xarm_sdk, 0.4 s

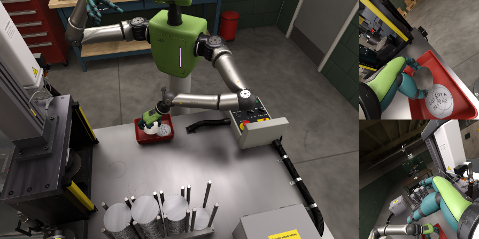R 371 -115 1489, 16 93 -34, 97 -9 20, 96, tips 15 -12 123, 21 106 124, 4 106 125, -13 107 122, -28 104 102. L 448 55 963, 1 -1 -100, -59 81 -1, 68, tips 14 -7 124, 24 -87 126, 6 -91 125, -10 -43 56, -22 -41 51. Camera 1029 515 1899, -57 -28 -77, -44 90 -1
right.set_servo_cartesian([370.9, -114.9, 1489.2, 148.7, -66.8, 113.7])
right.set_gripper_position(850)
right.move_thumb(14.9, -12.0, 123.1)
right.move_index(21.1, 105.6, 124.2)
right.move_middle(3.9, 106.3, 125.3)
right.move_ring(-12.6, 106.7, 121.6)
right.move_little(-28.2, 104.3, 102.2)
left.set_servo_cartesian([447.8, 54.5, 962.7, -179.2, 0.4, -144.1])
left.set_gripper_position(598)
left.move_thumb(14.4, -6.7, 124.2)
left.move_index(23.6, -87.4, 125.7)
left.move_middle(6.4, -91.1, 125.3)
left.move_ring(-10.1, -42.9, 55.6)
left.move_little(-21.9, -41.5, 50.6)

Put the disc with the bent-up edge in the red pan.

right.set_servo_cartesian([371.0, -115.1, 1489.1, 148.7, -66.8, 113.6])
left.set_servo_cartesian([444.9, 53.8, 925.5, -179.3, -0.1, -144.0])
left.set_gripper_position(468)
left.move_thumb(15.8, -28.8, 122.2)
left.move_index(23.4, -79.0, 125.7)
left.move_middle(6.3, -80.4, 124.2)
left.move_ring(-10.6, -42.4, 55.7)
left.move_little(-21.4, -41.5, 50.5)
